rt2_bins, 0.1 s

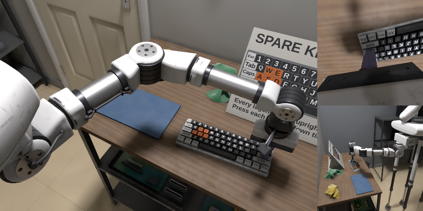R 627 -464 866, 0 0 -100, -4 100 0, 0. Base. Camera 131 -406 1571, 56 34 -75, 46 -88 -5

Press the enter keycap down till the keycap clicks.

0 126 130 138 128 129 128 162 128 128 128
